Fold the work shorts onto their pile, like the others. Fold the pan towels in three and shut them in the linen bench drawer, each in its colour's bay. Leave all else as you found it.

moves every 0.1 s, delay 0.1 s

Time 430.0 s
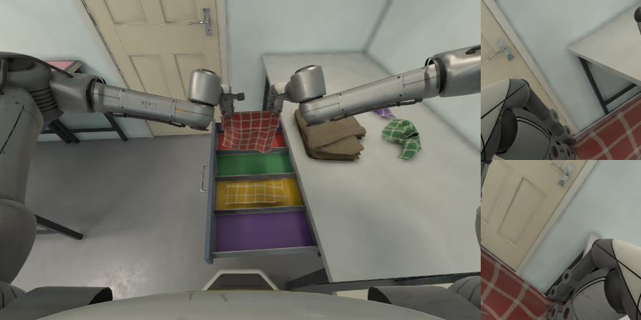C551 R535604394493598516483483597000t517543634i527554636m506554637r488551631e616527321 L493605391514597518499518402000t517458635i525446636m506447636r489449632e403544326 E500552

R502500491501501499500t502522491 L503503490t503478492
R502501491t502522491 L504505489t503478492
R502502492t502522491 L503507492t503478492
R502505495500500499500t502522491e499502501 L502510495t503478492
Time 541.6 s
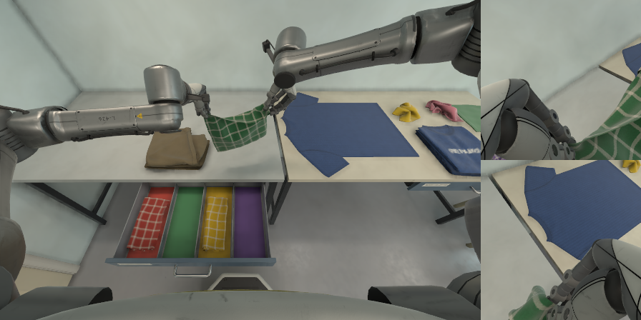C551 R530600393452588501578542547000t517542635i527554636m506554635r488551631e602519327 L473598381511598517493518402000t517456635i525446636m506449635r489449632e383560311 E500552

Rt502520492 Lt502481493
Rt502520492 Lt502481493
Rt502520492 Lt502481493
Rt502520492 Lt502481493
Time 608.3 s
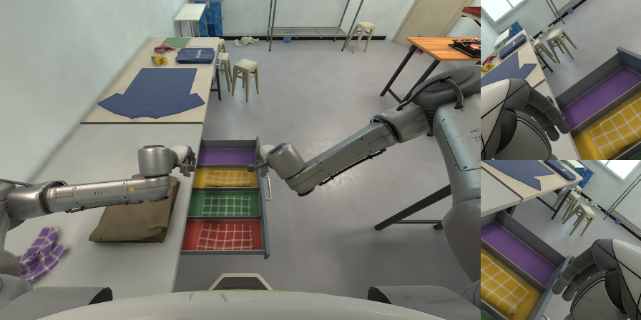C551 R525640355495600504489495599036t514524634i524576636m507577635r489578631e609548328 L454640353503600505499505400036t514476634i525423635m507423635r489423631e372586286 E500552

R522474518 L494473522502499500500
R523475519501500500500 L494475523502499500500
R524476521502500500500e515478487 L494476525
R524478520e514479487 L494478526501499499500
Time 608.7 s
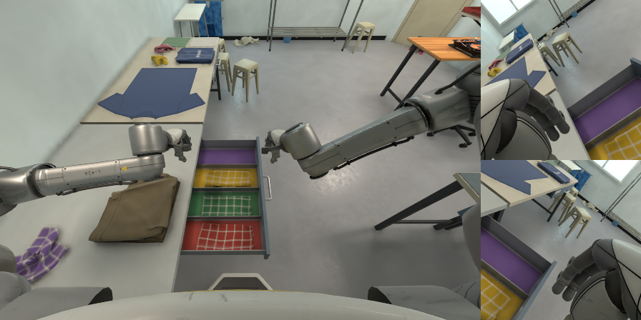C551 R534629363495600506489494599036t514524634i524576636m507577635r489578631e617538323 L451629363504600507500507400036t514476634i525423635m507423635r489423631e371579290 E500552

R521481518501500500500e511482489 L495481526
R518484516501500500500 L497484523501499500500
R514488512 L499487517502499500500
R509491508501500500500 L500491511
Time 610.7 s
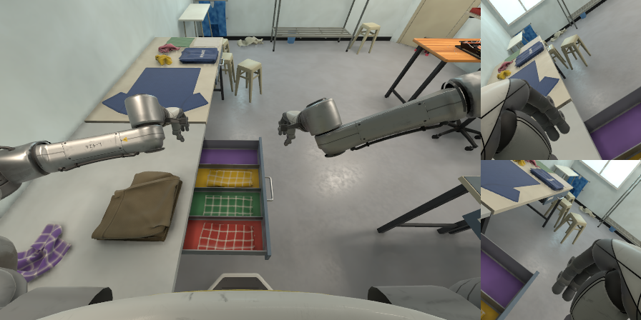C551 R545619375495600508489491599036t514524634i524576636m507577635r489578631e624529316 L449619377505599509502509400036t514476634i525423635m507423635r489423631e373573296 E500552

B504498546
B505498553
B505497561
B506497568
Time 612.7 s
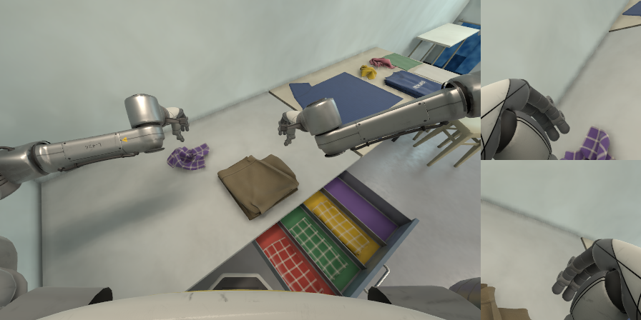C551 R546619374495600508489492599036t514524634i524576636m507577635r489578631e625529316 L449619377505599509502509400036t514476634i525423635m507423635r489423631e373573296 E500552

B501499508
hold
hold
hold
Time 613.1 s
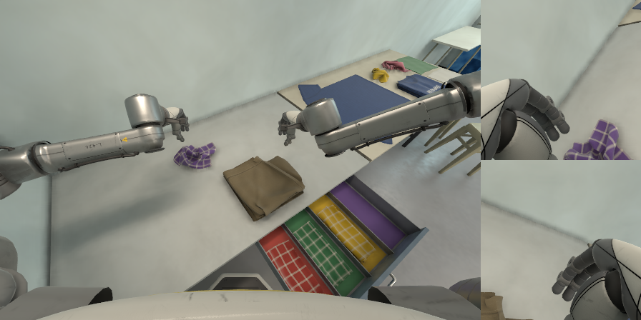C551 R546619374495600508489492599036t514524634i524576636m507577635r489578631e624529316 L449619377505599509502509400036t514476634i525423635m507423635r489423631e373573296 E500552

hold
hold
R500500499 L500500499
R500504499e499506501 L500504499e501506501
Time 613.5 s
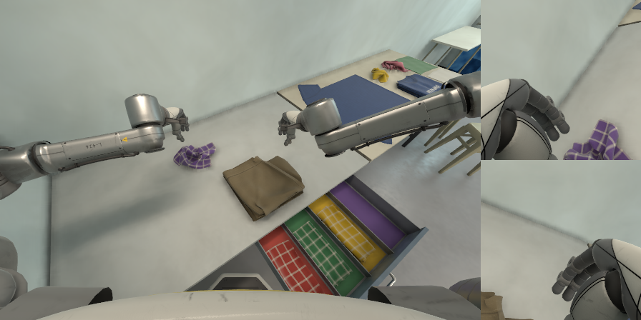C551 R545619375495600508489492599036t514524634i524576636m507577635r489578631e624529316 L449619377505599509502509400036t514476634i525423635m507423635r489423631e373573296 E500552

R500511499e499513501 L501511498e501513502
R501518499e499519501 L501518499e501520502
R500523499e499524501 L500522499e502524501
R500527499e499528503 L500527499e502527500
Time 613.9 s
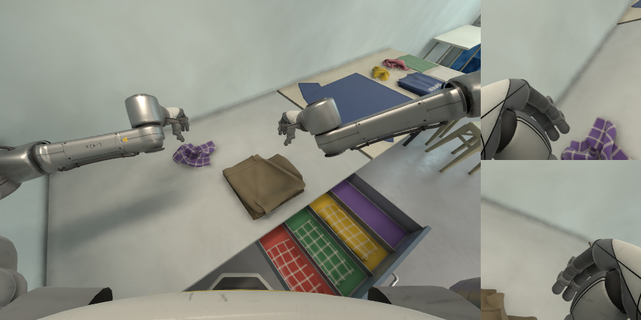C551 R545619375495600508489492599036t514524634i524576636m507577635r489578631e624529316 L449619377505599509502509400036t514476634i525423635m507423635r489423631e373573296 E500552

R500525498e499525502 L500525499e502524500
R500519498e499521501 L500519499e501520501
R500517499e499520501 L500517499e501520502
R501520499e499522501 L500519498e501522502
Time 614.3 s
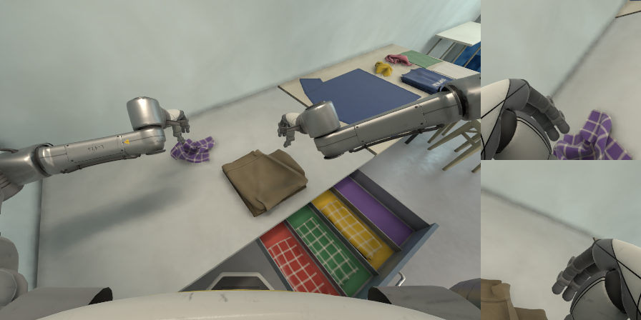C551 R545621374495600508489492599036t514524634i524576636m507577635r489578631e624531316 L449621377505600509502509400036t514476634i525423635m507423635r489423631e373574295 E500552

R501522499e499523501 L500521499e502523501
R500519499e499520501 L500519499e502520502
R500518499e498520501 L501519499e502520502
R500519499e499521501 L501519499e501521502
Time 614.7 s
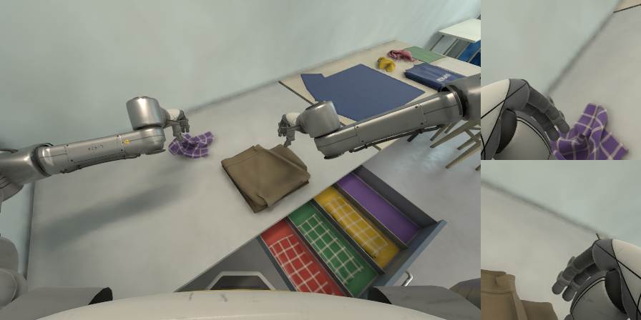C551 R546621375495600508489492599036t514524634i524576636m507577635r489578631e624531316 L449621377505600509502509400036t514476634i525423635m507423635r489423631e373574296 E500552

R500519499e499521501 L500519499e501522502
R500516499e499518500 L500516499e501520502
R500510499e499513500 L500510499e501514502
hold
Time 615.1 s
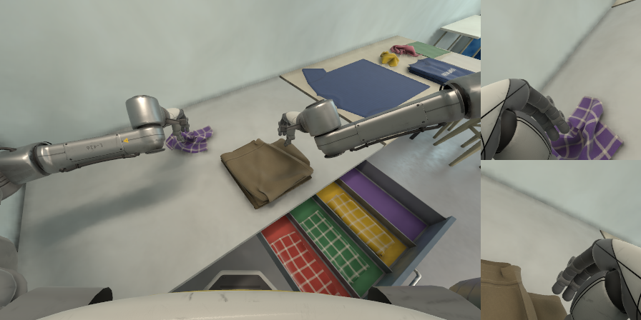C551 R545620375495600508488491599036t514524634i524576636m507577635r489578631e624529316 L449620377505599509502509400036t514476634i525423635m507423635r489423631e373574296 E500552

hold
hold
hold
hold
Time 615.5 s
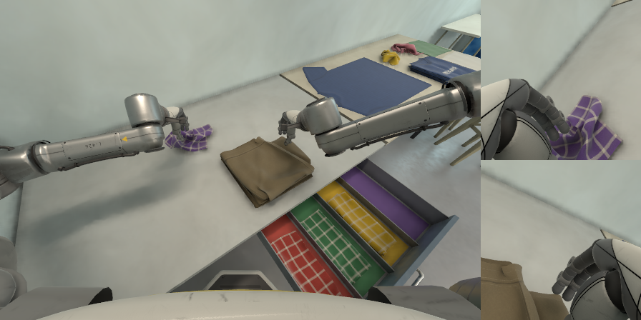C551 R545619375495600508489491599036t514524634i524576636m507577635r489578631e624529316 L449619377505599509502509400036t514476634i525423635m507423635r489423631e373573296 E500552

L501500503500502500500t500499500i500501500m500501500r500501500
L502499507500504500500t500495500
L503499512500507501500t500499500
L503500517500510501500
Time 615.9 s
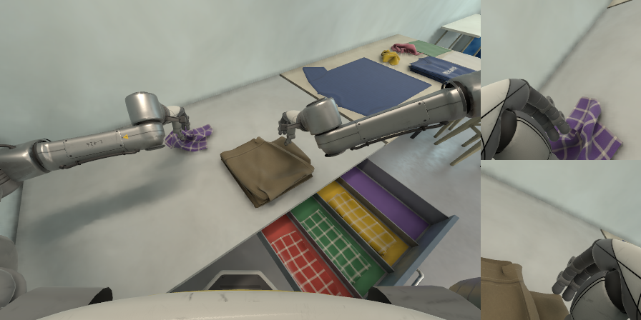C551 R545619375495600508489492599036t514524634i524576636m507577635r489578631e624529316 L449619380505600508498508400033t515473634i525424635m507424635r489423631e373573297 E500552

L504500521500512501500
L504501523500513501500
L504501523501514501500
L504501523501514501500
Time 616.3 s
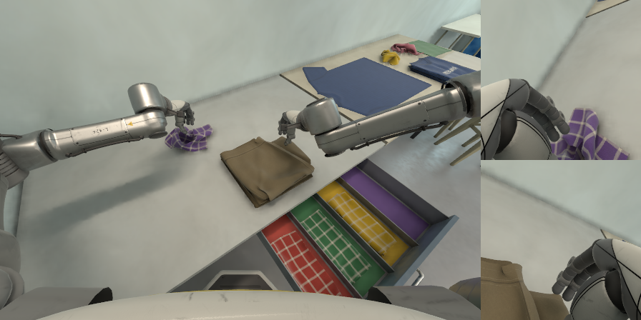C551 R545619375495600508489492599036t514524634i524576636m507577635r489578631e624529316 L451620389504600507480507402034t514474634i525424635m507424635r489424631e376571301 E500552

L504501522500513501500
L504502521500513501500
L503503520501514501500
L503503520501514501500e514490516
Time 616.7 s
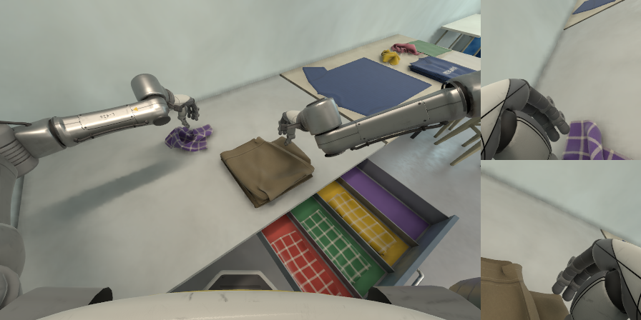C551 R545619375495600508489492599036t514524634i524576636m507577635r489578631e624529316 L452621399504600505460506409034t514474634i525424635m507424635r489424631e380567306 E500552

L503503520500513501500
L503504519500513501500
L504505517500513501500
L504506517500512501500
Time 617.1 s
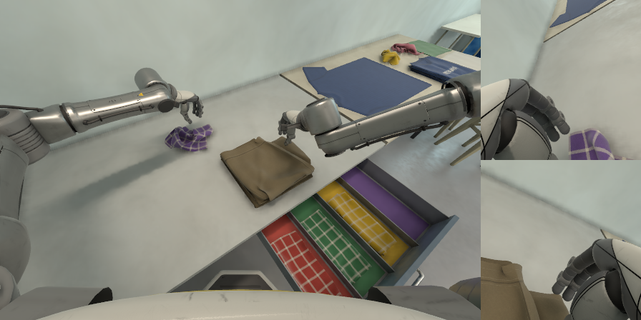C551 R545619374495600508489492599036t514524634i524576636m507577635r489578631e624529316 L453624408503600504440505420034t514474634i525424635m507424635r489424631e387563314 E500552

L505509517500511501500
L504514516500510501500
L504519516500510501500
L503522515500510501500
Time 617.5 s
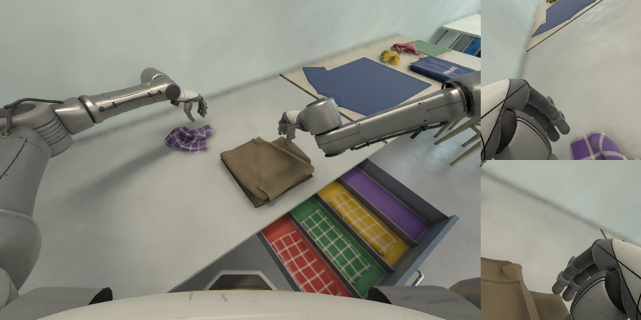C551 R545619374495600508489491599036t514524634i524576636m507577635r489578631e624529316 L455629415503600503429504429034t514474634i525424635m507424635r489424631e394564319 E500552

L503522513500508501500
L503520510500507501500
L502516507500506501500
L501510504500504501500
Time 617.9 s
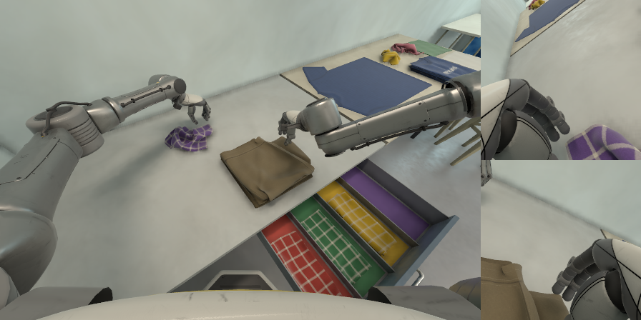C551 R545619374495600508489492599036t514524634i524576636m507577635r489578631e624529316 L456639421502600502421503439034t514474634i525424635m507424635r489424631e407569324 E500552

L501504501
hold
hold
hold
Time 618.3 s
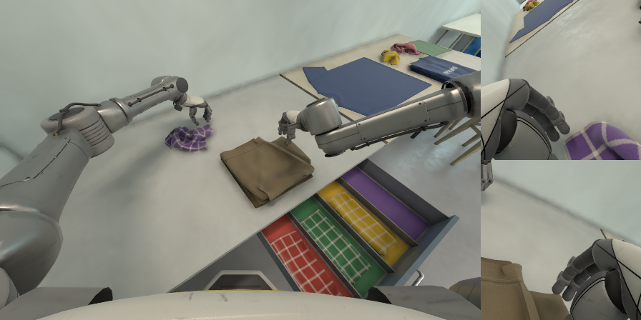C551 R545619374495600508489491599036t514524634i524576636m507577635r489578631e624529316 L456641422502600502420502441034t514474634i525424635m507424635r489424631e411571326 E500552

hold
hold
L499498498
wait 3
L500500498
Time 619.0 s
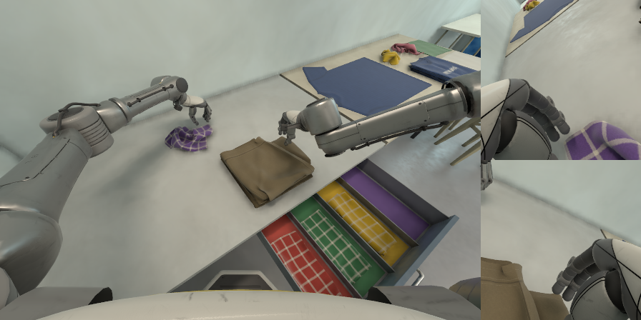C551 R545619374495600508489492599036t514524634i524576636m507577635r489578631e624529316 L456641422501600502420502440034t514474634i525424635m507424635r489424631e411571326 E500552

L500501498
L500503498
L501504497
L502505497
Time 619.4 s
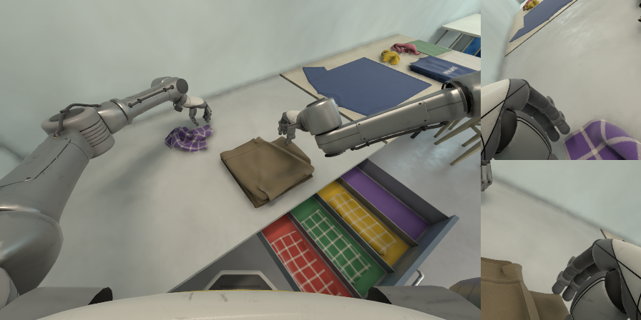C551 R545619374495600508489492599036t514524634i524576636m507577635r489578631e624529316 L456642422501600502420502440034t514474634i525424635m507424635r489424631e411572326 E500552

L502506497
L501507497
L501506498
L501505498
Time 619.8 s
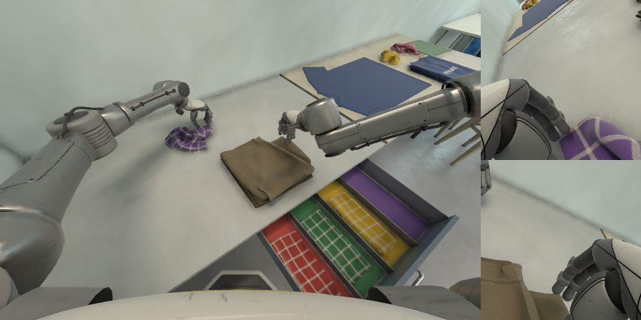C551 R545619374495600508489492599036t514524634i524576636m507577635r489578631e624529316 L457645421501600502420502440034t514474634i525424635m507424635r489424631e412573326 E500552

L500504497
L500503497501501500500
L500502498
L501501498500500500500
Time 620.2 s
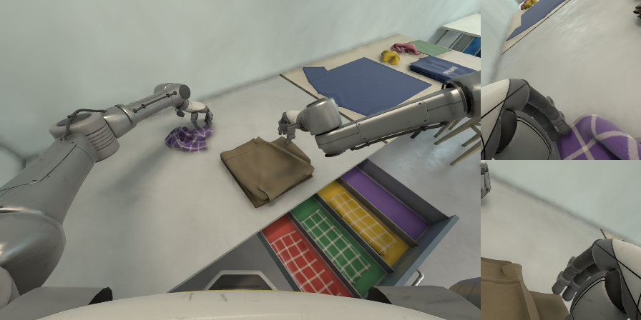C551 R545619374495600508489492599036t514524634i524576636m507577635r489578631e624529316 L457647421501600502419502441034t514474634i525424635m507424635r489424631e413575325 E500552

hold
hold
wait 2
L500500498
L500501498
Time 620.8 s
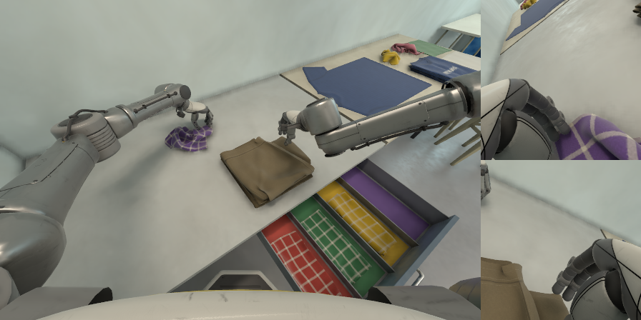C551 R545619374495600508489492599036t514524634i524576636m507577635r489578631e624529316 L457648421501600502419502441034t514474634i525424635m507424635r489424631e413575326 E500552

L500502498
L500502498
L500502498
L500501498
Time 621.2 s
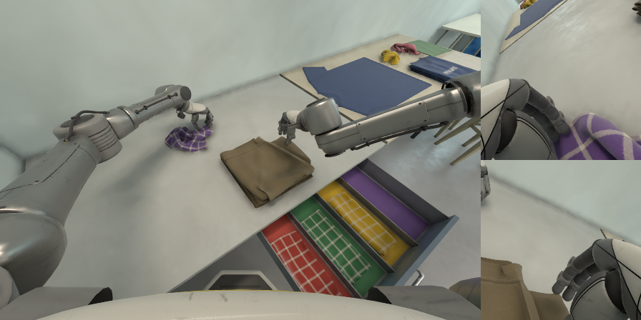C551 R545619374495600508489491599036t514524634i524576636m507577635r489578631e624529316 L457649421501600502419502441034t514475634i525424635m507424635r489424631e414576326 E500552

L500502498
hold
hold
Lt500497500i500503500m500503500r500503500
Lt501496500i500504500m500504500r500505500
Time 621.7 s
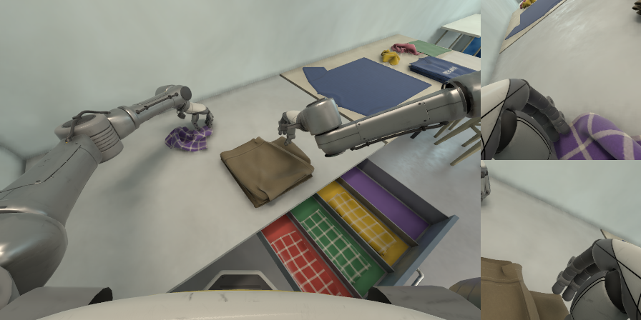C551 R545619375495600508489491599036t514524634i524576636m507577635r489578631e624529316 L457649421501600502419502441035t514475634i525424635m507424635r489424631e415576326 E500552

Li500504500m500504500
L499501498t501496500i500504500m500504500r500505500
Lt501496500i500504500m500504500r500505500
Li500504500m500504500r500505500
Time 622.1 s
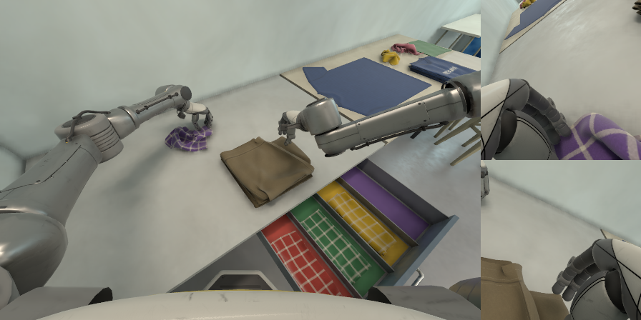C551 R545619375495600508489492599036t514524634i524576636m507577635r489578631e624529316 L457649421501600502419502441026t515471634i525429635m507429635r489430631e415576326 E500552

Lt501496500i500504500m500504500r500505500
Li500504500m500504500r500505500
L500502498t501496500i500504500m500505500r500505500
Lt501496500i500505500m500505500r500505500
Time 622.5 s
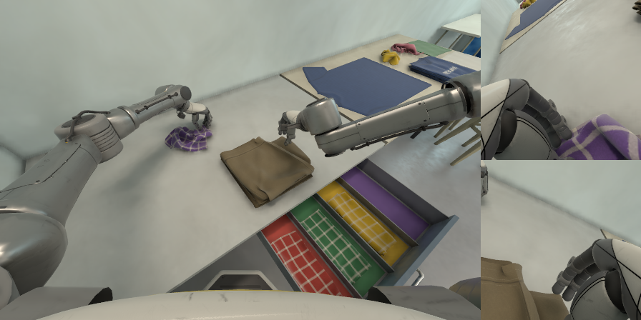C551 R545619375495600508489491599036t514524634i524576636m507577635r489578631e624529316 L457649421501600502419502441019t515468634i525433635m507434635r489436631e415576326 E500552

Lt501496500i500505500m500505500r500505500
L500501497t501496500i500505500m500504500r500505500
Lt501496500i500505500m500505500r500505500
L499502498t501496500i500505500m500505500r500505500
